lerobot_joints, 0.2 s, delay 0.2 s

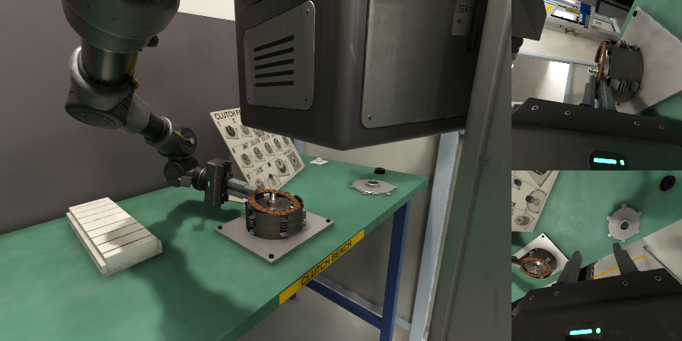R joints 117 41 -117 125 -72 12 -9, 442 -282 242, 0 0 -100, 0 -100 0, 58. L joints 69 15 -111 64 -59 73 89, 385 54 86, -77 -62 -17, 13 11 -98, 8. Torso joints 831. Base. Camera -177 302 328, 87 -40 -29, -43 -90 -4
{"right_j1.pos": 117.2, "right_j2.pos": 41.1, "right_j3.pos": -117.3, "right_j4.pos": 124.8, "right_j5.pos": -71.6, "right_j6.pos": 11.6, "right_j7.pos": -9.0, "right_grip.pos": 52, "left_j1.pos": 69.3, "left_j2.pos": 15.1, "left_j3.pos": -110.7, "left_j4.pos": 64.1, "left_j5.pos": -59.2, "left_j6.pos": 72.8, "left_j7.pos": 89.0, "left_grip.pos": 7, "t1.pos": 831.4, "forward.pos": 0.0, "left.pos": 0.0, "turn_left.pos": 0.0}

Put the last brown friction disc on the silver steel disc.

{"right_j1.pos": 117.2, "right_j2.pos": 41.1, "right_j3.pos": -117.3, "right_j4.pos": 124.8, "right_j5.pos": -71.6, "right_j6.pos": 11.6, "right_j7.pos": -9.1, "right_grip.pos": 52, "left_j1.pos": 71.3, "left_j2.pos": 14.0, "left_j3.pos": -115.0, "left_j4.pos": 61.0, "left_j5.pos": -58.3, "left_j6.pos": 77.3, "left_j7.pos": 87.4, "left_grip.pos": 16, "t1.pos": 831.4, "forward.pos": 0.0, "left.pos": 0.1, "turn_left.pos": 0.0}
